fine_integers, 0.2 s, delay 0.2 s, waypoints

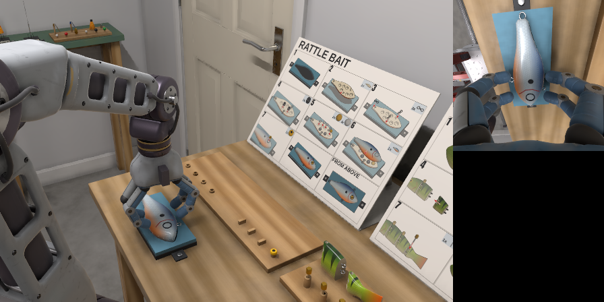R 525 162 37, -1 -2 -100, 100 -7 0, 52, tips 18 -34 136, 18 34 133, -18 32 132, -18 -33 133. Camera 292 -506 589, 43 75 -50, 87 -49 0
52471,16152,3716,22862,21420,-253,5162,1849,-3406,13558,1842,3357,13328,-1842,3250,13172,-1842,-3318,13257

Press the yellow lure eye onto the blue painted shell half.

52508,16206,4990,22861,21420,-259,5266,1849,-3422,13383,1842,3449,13408,-1842,3380,13324,-1842,-3421,13383
